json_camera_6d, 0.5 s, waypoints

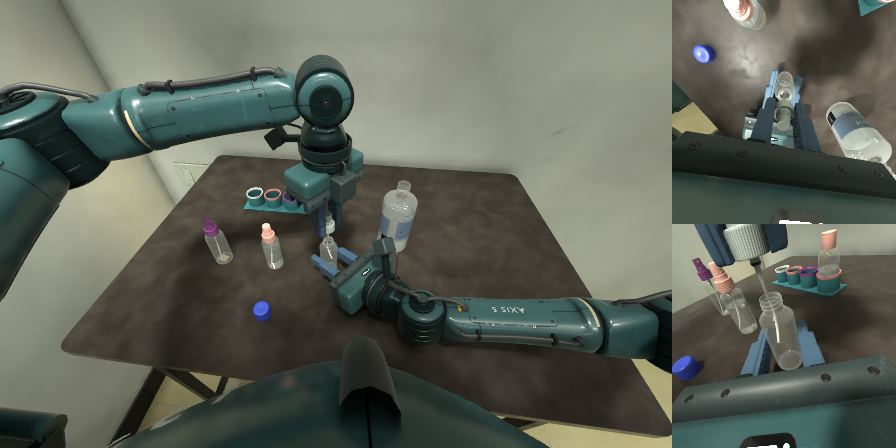R -20 62 513, -69 -35 64, 71 -49 50, 31. L -14 0 440, 0 71 71, 70 -50 51, 22. Base. Head 5 45. Camera 441, 0 -71 -71
{"right": {"position": [-0.020, 0.062, 0.513], "rotation": [-0.143, -0.797, -0.587, 0.714, -0.494, 0.497], "gripper": 0.031}, "left": {"position": [-0.014, 0.000, 0.440], "rotation": [-0.714, -0.497, 0.493, 0.701, -0.504, 0.505], "gripper": 0.022}, "base": [0.000, 0.000, 0.000], "head": [0.088, 0.786]}

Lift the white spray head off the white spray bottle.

{"right": {"position": [-0.020, 0.062, 0.513], "rotation": [-0.141, -0.798, -0.585, 0.714, -0.492, 0.498], "gripper": 0.000}, "left": {"position": [-0.015, -0.015, 0.425], "rotation": [-0.714, -0.498, 0.493, 0.700, -0.503, 0.506], "gripper": 0.000}, "base": [0.000, 0.000, 0.000], "head": [0.088, 0.785]}
